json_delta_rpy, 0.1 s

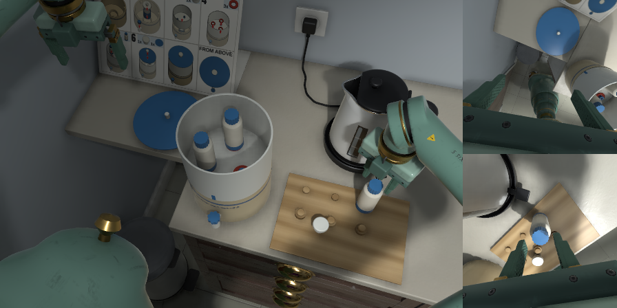R 474 -388 142, 0 0 -100, -63 -78 0, 44. L 560 189 353, 0 0 -100, 0 -100 0, 110. Camera 60 -184 919, 49 12 -86, 14 -99 -6

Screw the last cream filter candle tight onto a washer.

{"right": {"position": {"x": 0.5, "y": 0.0, "z": -4.8}}}
